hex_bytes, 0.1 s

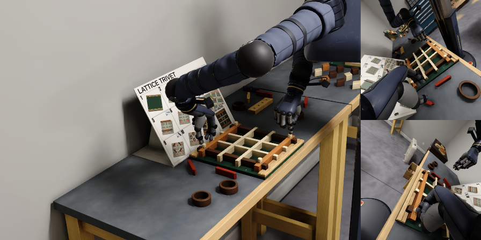R 347 802 1722, 0 100 -1, -64 -1 -77, 0, tips 21 44 80, 18 44 123, 6 43 74, -10 41 66, -23 39 60. L 37 724 1532, 0 100 0, -63 0 -78, 23, tips 15 -28 124, 24 -66 126, 6 -66 126, -10 -40 66, -21 -39 59. Base. Camera 866, -2 39 92, 100 6 0

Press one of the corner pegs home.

7FF7FF80C800800800FFF800800800800800800800800800800800800800800800800800800800800800C0B800800800800800800800800800800800800800800800800800800
